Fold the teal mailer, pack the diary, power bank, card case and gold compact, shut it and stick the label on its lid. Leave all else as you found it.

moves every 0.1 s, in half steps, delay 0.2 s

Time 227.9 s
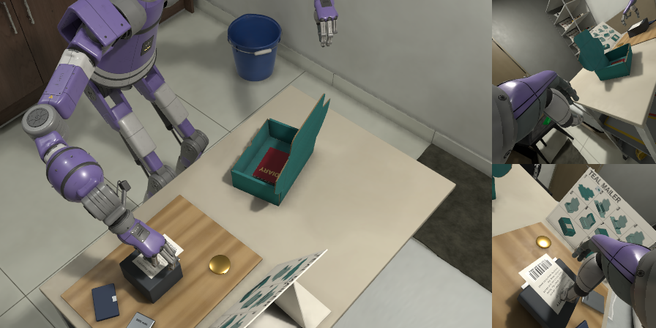C552 R432827431500600500589499455078t515500624i524593625m506593625r490540566e363778497 L553818627506593463482537591031t515476625i524430625m506430625r490460566e487809695

B514466499
B515465499
B515465499
B514466499
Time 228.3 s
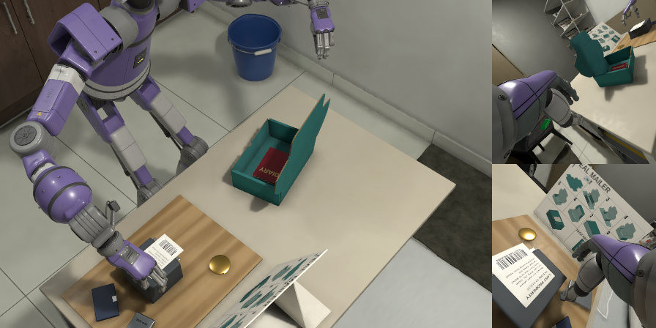C552 R428828418501600500589499455078t515500624i524593625m506593625r490540566e359778486 L549818613506593463482537591031t515476625i524430625m506430625r490460566e484809684

B512470499
B511474499
B509478499
B507483499
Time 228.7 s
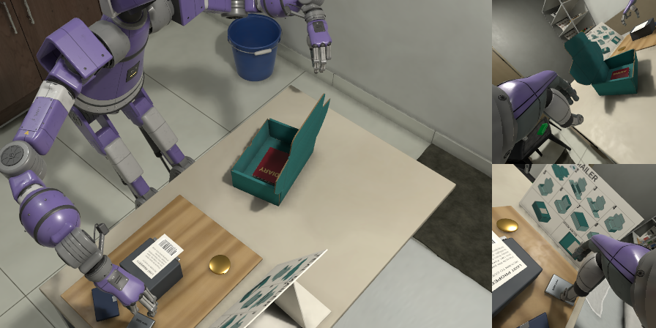C552 R423828401501600500589499454078t515500624i524593625m506593625r490540566e354778468 L545818596506593463482537591031t515476625i524430625m506430625r490460566e479809665

B505489500
hold
hold
hold
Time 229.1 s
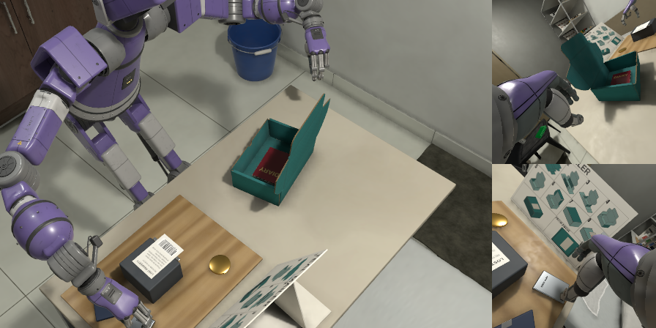C552 R421828395501600500589499454078t515500624i524593625m506593625r490540566e353778463 L543818590506593464483537591031t515476625i524430625m506430625r490460566e478809660

hold
hold
hold
hold
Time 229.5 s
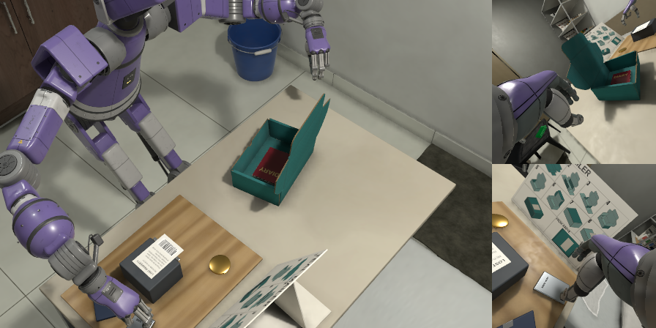C552 R422827396501600500589499454078t515500624i524593625m506593625r490540566e353778463 L544818591506593463483537591031t515476625i524430625m506430625r490460566e478809660

R498544502
R496588504
R496602504
R496590504500498500500
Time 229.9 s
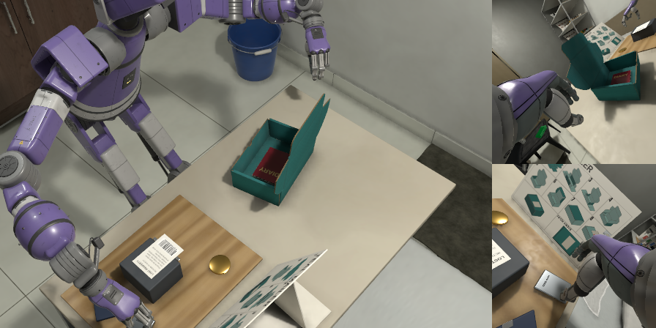C552 R421834396500600500589500454078t515500624i524593625m506593625r490540566e353779463 L544818591506593463483537591031t515476625i524430625m506430625r490460566e478809660

R496576502
R500558500t500504500i500496500m500497500
R500536500t500509500i500491500m500492500
R500516500t500513500i500487500m500488500
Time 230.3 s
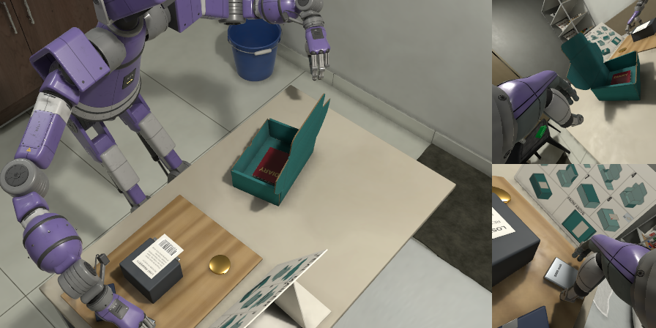C552 R421853397500600500589500455076t515501624i524592625m506592625r490540566e357788464 L544818591506593463483537591031t515476625i524430625m506430625r490460566e478809660

Rt500512500i500488500m500488500
R500500500t500504500i500499500m500499500r500500499
Rt500509500i500498500m500499499r500500497
Rt501517498i499494499m500496498
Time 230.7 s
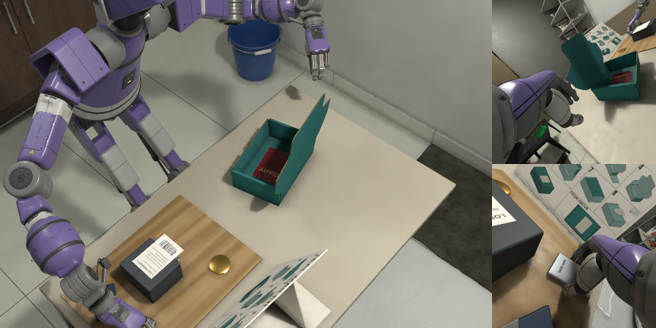C552 R421855397500600500589499455055t515511624i524581625m506581626r490540566e357789464 L544818591506593463483537591031t515476625i524430625m506430625r490460566e478809660

Rt501518498i499492500m500493499r500500497
Rt501520497i499487499m500489498r500500497
Rr500500497
R500496500m500489498r500500497
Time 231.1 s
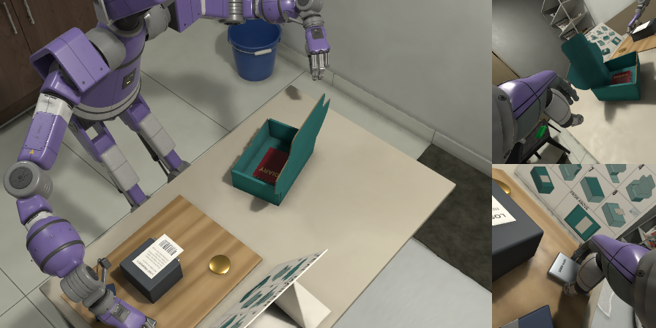C552 R421855397500600500589500455053t515514624i523581625m506582625r490540562e357789464 L544818591506593463483537591031t515476625i524430625m506430625r490460566e478809660

R500480500t501520497r500501497
R500460500
R500438500
R500428500r500501498
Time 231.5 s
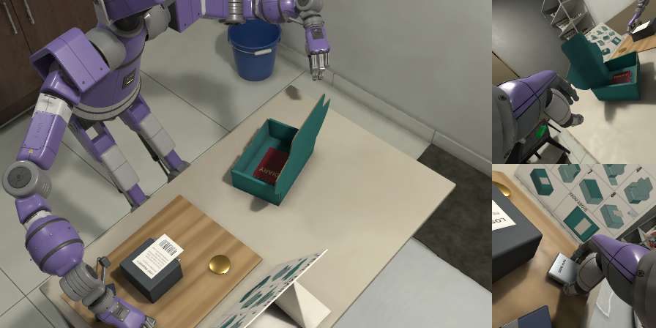C552 R421852397500600500589500455053t515513625i524581625m507581625r490541559e357788464 L544818591506593463483537591031t515476625i524430625m506430625r490460566e478809660

R500450500
R500482500
Rr500501499
hold
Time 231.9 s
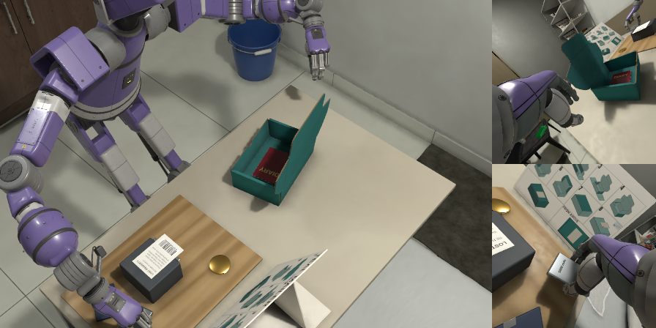C552 R421841397500600500589500455053t515513625i524581625m507581625r490542557e354783464 L544818591506593463483537591031t515476625i524430625m506430625r490460566e478809660

R502494504
R514462521
R527432542
R541436561e474464502
R552462576e486474499
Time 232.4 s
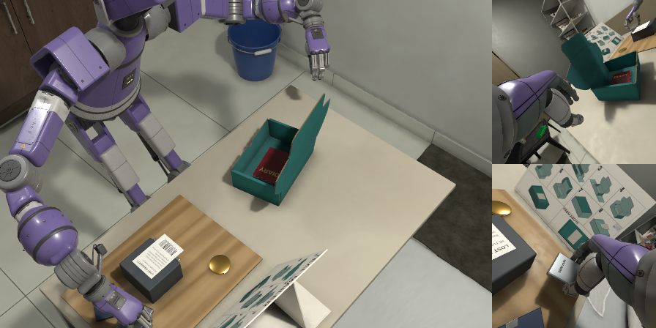C552 R423836400500600500589500455053t515513625i524581625m507581625r490543556e351779464 L544818590506593463483537591031t515476625i524430625m506430625r490460566e478809660

R557482584
R559492589502502500500
R562496593t502521497
R562498593
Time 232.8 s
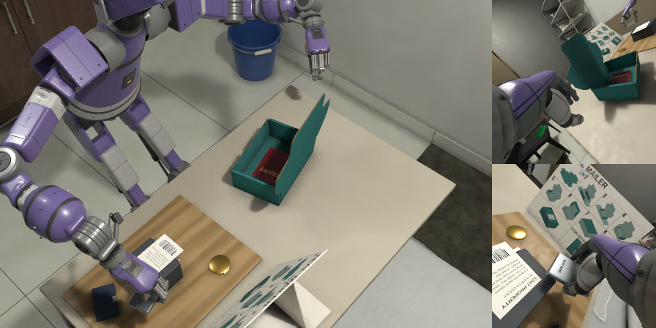C552 R432828414500600499589500455053t515513625i524581625m507581625r490543556e348776464 L544819591506593463483537591031t515476625i524430625m506430625r490460566e478809660

R564500595
R566502597
R562500593
R564500595500502500500
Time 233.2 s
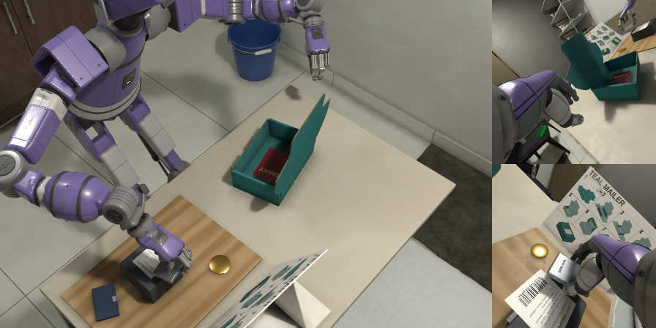C552 R448828437500600500589500454053t515513625i524581625m507581625r490543556e353781463 L544818591506593463483537591031t515476625i524430625m506430625r490460566e478809660

R564502593e564532495
R566504593e572532496
R564502591
R562502593502500500500
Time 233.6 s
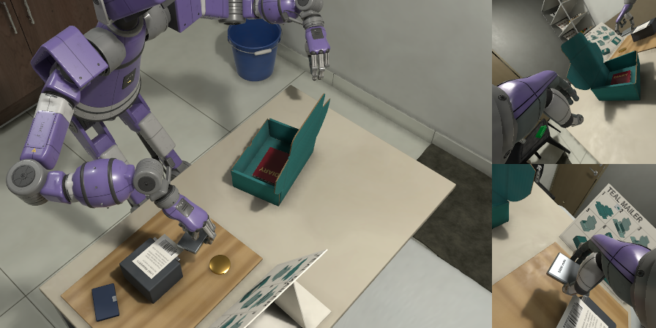C552 R461829457500600500588500453053t515513625i524581625m507581625r490543556e367788462 L544818591506593464483537591031t515476625i524430625m506430625r490460566e478809660

R562498591
R564498591500502500500
R566500593
R566502597e601522532
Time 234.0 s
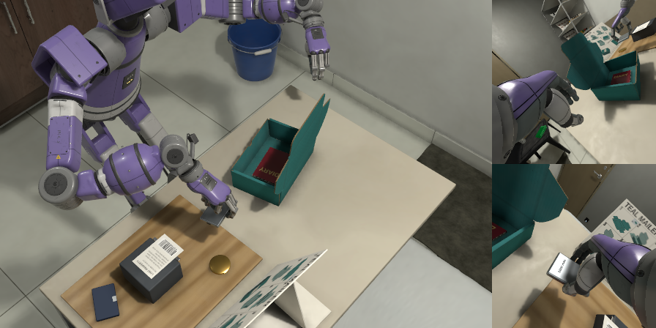C552 R473829475500600500588500453053t515513625i524581625m507581625r490543556e380794464 L544818591506593464483537591031t515476625i524430625m506430625r490460566e478809660

R564504595e599516538
R566502597e600514546
R564502591e592512551
R564502593500500500500e589508557
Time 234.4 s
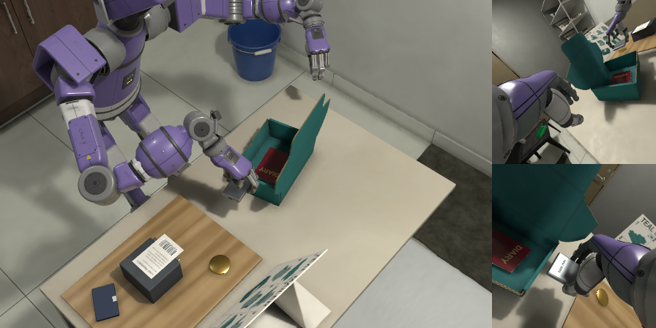C552 R487829496500600500588500452053t515513625i524581625m507581625r490543556e402800471 L544818591506593464483537591031t515476625i524430625m506430625r490460566e478809660

R562502591e583504561
R559506589e575502564
R551526578e555508560
R539546561
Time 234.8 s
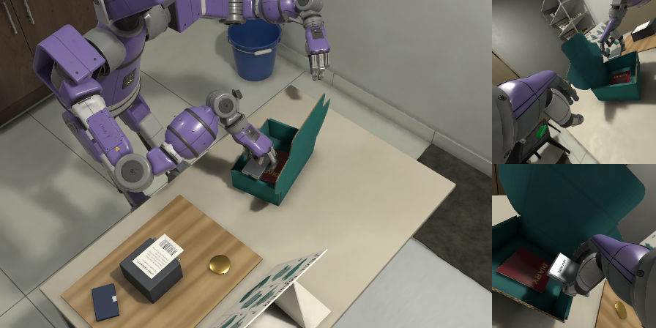C552 R501830515500600500588500452053t515513625i524581625m507581625r490543556e421801483 L544818591506593464483537591031t515476625i524430625m506430625r490460566e478809660

R523572536m499491499
R510590519
R503584508
R498566504e487522507
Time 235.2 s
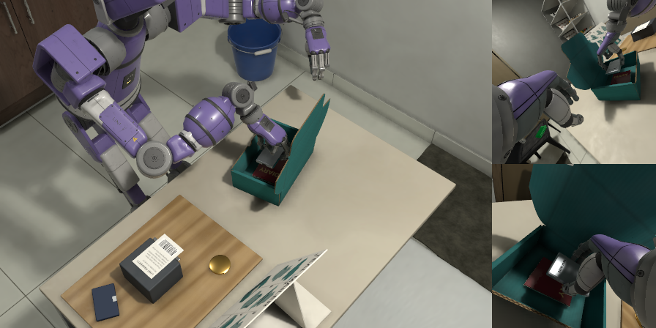C552 R510842529499600500588501452053t515513625i524581625m506581625r490543556e429807496 L544819591506593464483537591031t515476625i524430625m506430625r490460566e478809660

R498534500
hold
hold
hold
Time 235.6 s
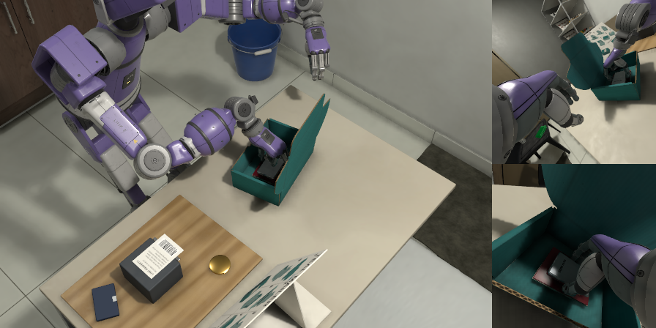C552 R510853530500600500588500452053t515513625i523581625m506581626r490543556e427810497 L544819591506593463483537591031t515476625i524430625m506430625r490460566e478809660

Rt501516498i500491499m500493499
R500498500t500505500i500497500m500498500
Rt500499500i500501500m500501500
R500490500t500499500m500501500
R500448498t500499500i500502500m500502500
R498406494m500501500
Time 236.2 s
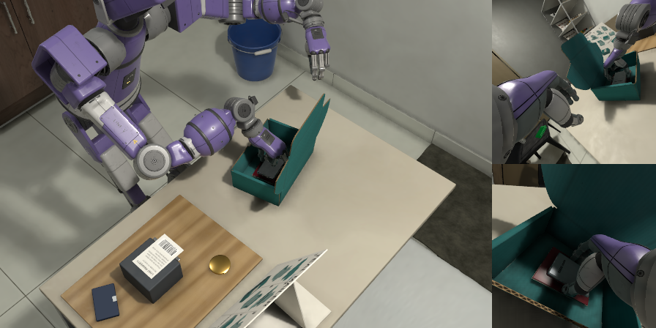C552 R510852530500600500588500452057t515511625i524582626m506582626r490543556e427810497 L544818591506593463483537591031t515476625i524430625m506430625r490460566e478809660

R484398481t500496500i500505500m500504500r500499503
R469410464t500491500i500510500m500509500r500499505e493464458
R455442441t500490500i500510500m500510500r500499505e467474442
R443468420r500499506
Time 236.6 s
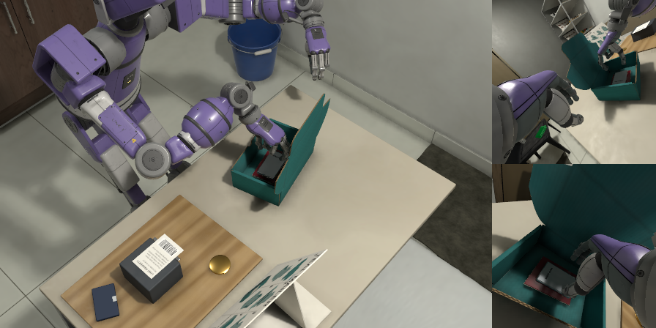C552 R508835527500600500588500452062t515509625i524586626m506585626r490542558e429805493 L544818591506593463483537591031t515476625i524430625m506430625r490460566e478809660

R437486411r500499505
R432492409500498500500r500499504
R431496411500494502500e407488439
R429498412500492502500e399480442
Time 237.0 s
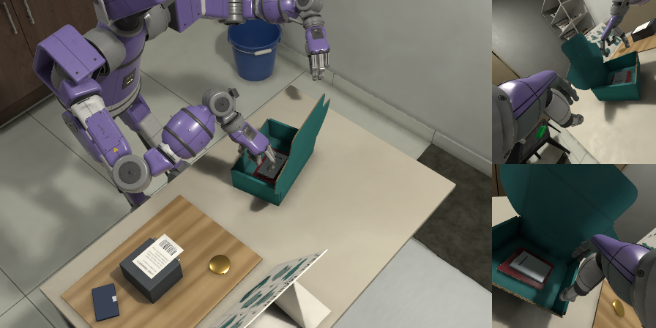C552 R494828508501600500588499452079t515500625i524594626m506594626r490541565e413801477 L544818591506593463483537591031t515476625i524430625m506430625r490460566e478809660

R425498418500488500500
R421496420500484500500
R417498420500480502500
R415500421500478502500
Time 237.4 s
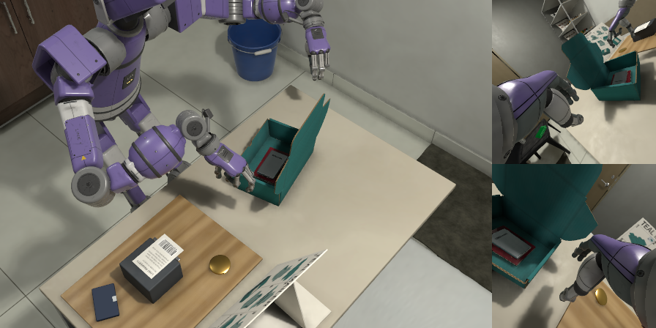C552 R480827492501600500591499459079t515500625i524594626m506594626r490540566e395798468 L544818591506593463483537591031t515476625i524430625m506430625r490460566e478809660

R416502427500478500500
R414504425500478500500
R414504425500478500500
R416502427502478502500
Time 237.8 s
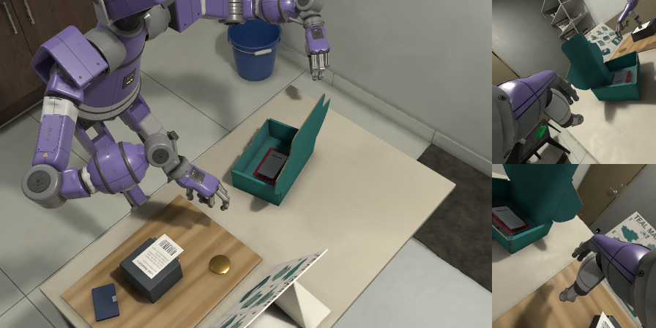C552 R459828473500600499597500477079t515500625i524594626m506594626r490540566e362787463 L544818591506593463483537591031t515476625i524430625m506430625r490460566e478809660

R416502425502478502500
R416500425500478500500
R416500425500478500500
R416500425500478500500
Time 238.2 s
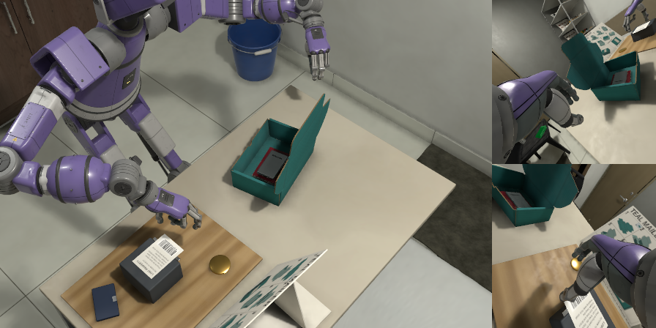C552 R443828459500600500600500491079t515500625i524594626m506594626r490540566e347777465 L544818591506593463483537591031t515476625i524430625m506430625r490460566e478809660

R416500425500478500500
R414502425500478500500
R418504426500478502500
R420508426500478502500
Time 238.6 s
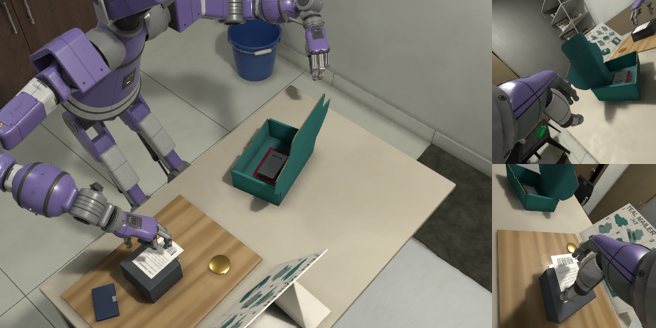C552 R422828441501600500600499509079t515500625i524594626m506594626r490540566e335764470 L544818591506593463483537591031t515476625i524430625m506430625r490460566e478809660

R424518432500480500500
R431528437500482500500
R435538441500484502500
R442540449500488502500
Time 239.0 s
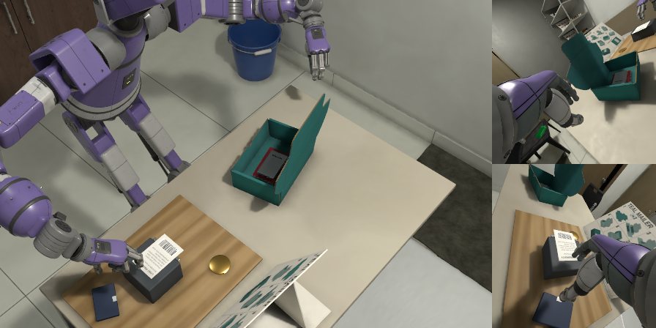C552 R408830427501600500598499522079t515500625i524594626m506594626r490540566e335764470 L544818591506593463483537591031t515476625i524430625m506430625r490460566e478809660

R466526471
R487510491498498502500
hold
hold
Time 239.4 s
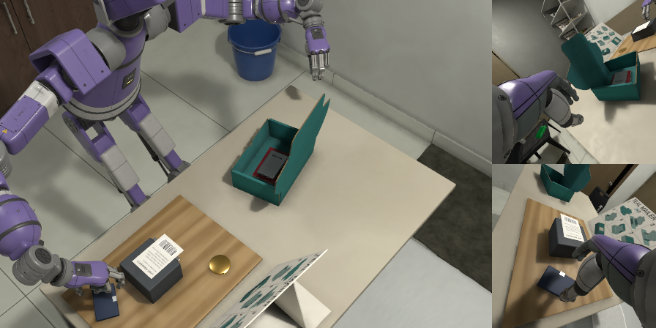C552 R398837418500600500596500529079t515500625i524594626m506594626r490540566e339770468 L544818591506593463483537591031t515476625i524430625m506430625r490460566e478809660

hold
R502542496
R502582496e523534492
R502588500500498500500
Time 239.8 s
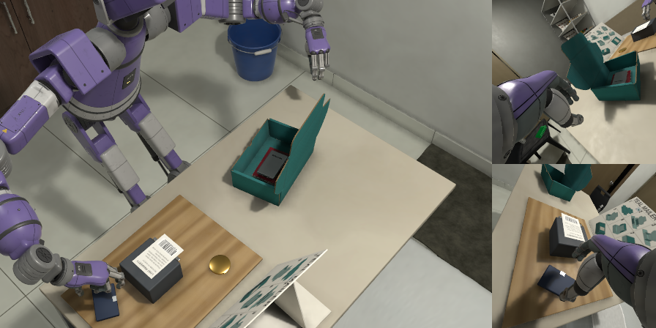C552 R398840418500600500596500529079t515500625i524594626m506594626r490540566e340771468 L544818591506593463483537591031t515476625i524430625m506430625r490460566e478809660

R500566498t500501500i500498500m500498500
R498540502t500507500i500493500m500492500
R500514500t500510500i500489500m500489500
Rt500510500i500489500m500488500
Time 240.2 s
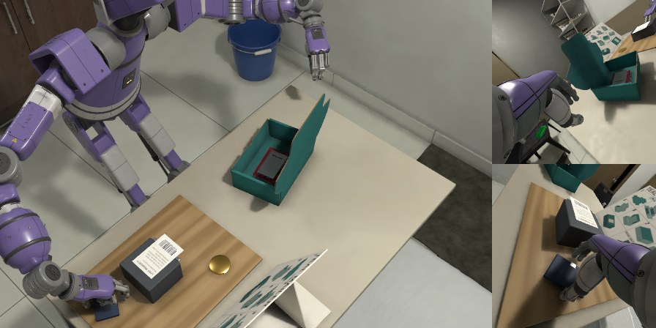C552 R398854418500600500596500529077t515500625i524593626m506592626r490540566e344778466 L544819591506593463483537591031t515476625i524430625m506430625r490460566e478809660

Rt500510500i500491500m500495500
Rt500502500i500495500m500495500
Rt500502500i500499500m500497499
Rt501510499i499496499m500494498r500500498
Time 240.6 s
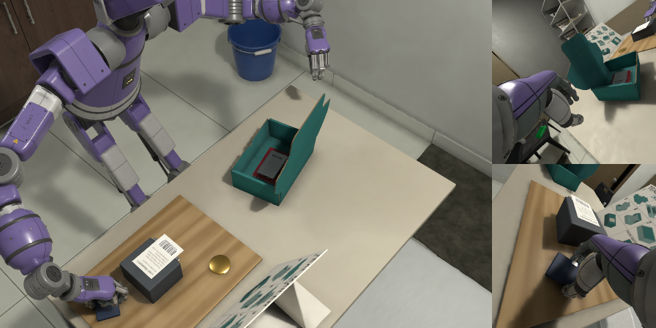C552 R398855418500600500596500529057t515509625i524581626m506582626r490540566e344778466 L544818591506593463483537591031t515476625i524430625m506430625r490460566e478809660

Rt501520498i499492499m500491498r500500497
Rt501520498r500500497
R500496500t501521497i499489499m500488498r500500497
R500482502r500500497
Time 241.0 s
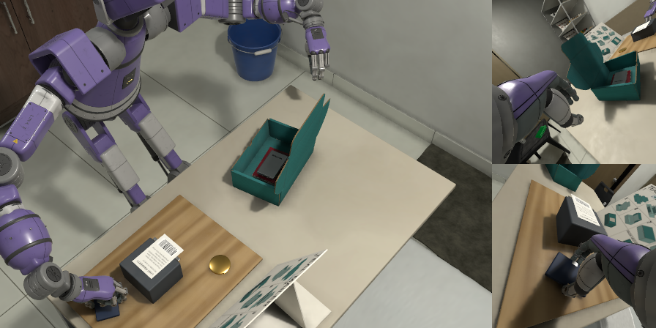C552 R398855418500600500596500529055t516511625i523581625m506581625r490540563e344778466 L544818591506593463483537591031t515476625i524430625m506430625r490460566e478809660

R502464502r500500497
R502440502r500500497
R500428500
R500450500r500501498
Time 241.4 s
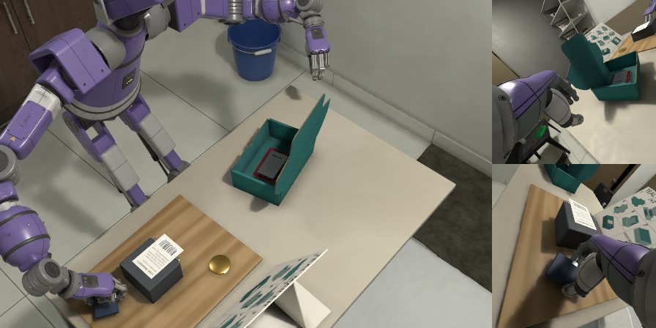C552 R398848418500600500596500530055t516510624i523580625m506580625r490540559e342774467 L544818591506593463483537591031t515476625i524430625m506430625r490460566e478809660

R500482500
hold
Rt500521497r500501499
R502494502
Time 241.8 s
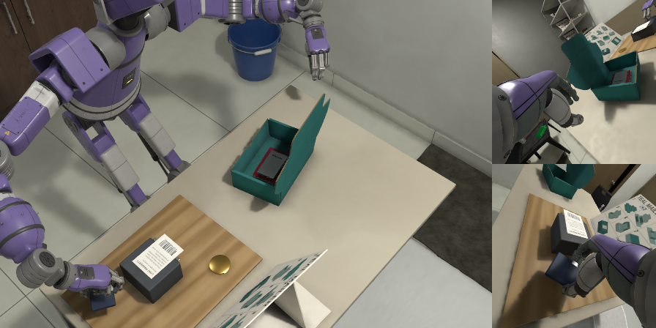C552 R398841418500600500596500529055t516510624i523580625m506580625r490541557e340772467 L544818591506593463483537591031t515476625i524430625m506430625r490460566e478809660

R509458509
R518424519500504500500i500490499r500501499
R537432537500510500500
R559462553500514500500
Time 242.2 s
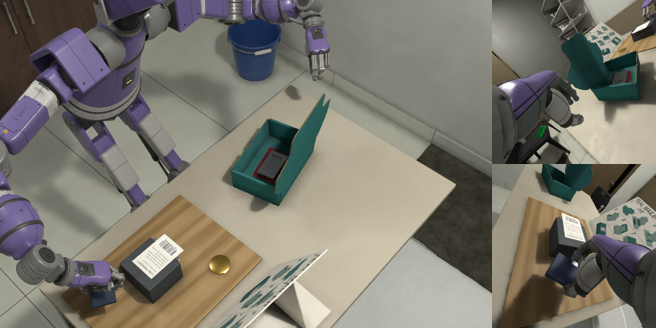C552 R400835419500600500596500529055t515510624i523580625m506580625r490542557e339770468 L544818591506593463483537591031t515476625i524430625m506430625r490460566e478809660

R575486564502518500500
R582498570502520498500
R584502573500522498500
R582498574500522498500
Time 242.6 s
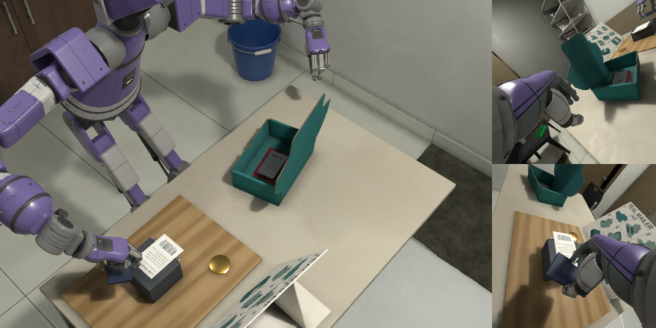C552 R415828434499600500599501516055t515510624i524580625m507580625r490543556e335764470 L544818591506593463483537591031t515476625i524430625m506430625r490460566e478809660

R584496575500522498500
R584496575502522500500
R587500577502522500500
R586502575500522500500e554548478
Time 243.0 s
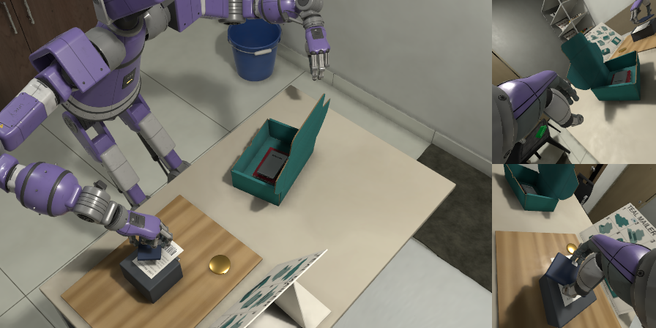C552 R433828450499600500600501500055t515510624i524580625m507580625r490543556e339769468 L544818591506593464483537591031t515476625i524430625m506430625r490460566e478809660

R584500573500522498500t502521498
R584496575500522498500
R582498576500524500500
R584498573500524500500
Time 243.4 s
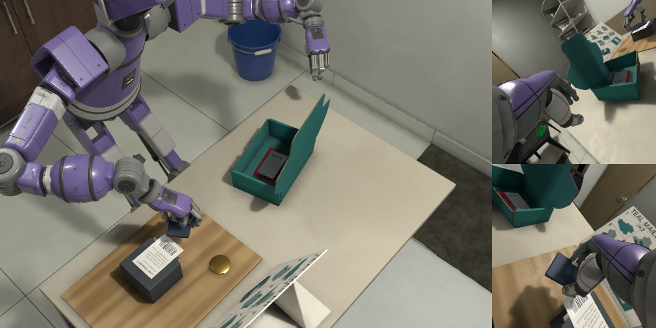C552 R449828464500600500599500486055t515510624i524580625m507580625r490543556e349777464 L544818591506593464483537591031t515476625i524430625m506430625r490460566e478809660

R586500573500522498500
R584500571500522498500
R584502575500522500500e624542518
R582502574500520500500e623530526
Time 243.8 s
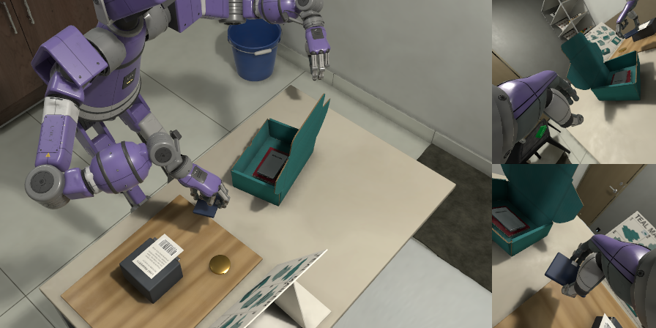C552 R470828482500600500594500467055t516510625i524580625m507580625r490543556e377794463 L544818591506593464483537591031t515476625i524430625m506430625r490460566e478809660

R581502578498516500500
R579502582498514500500
R575504584500510500500
R573504588500506500500
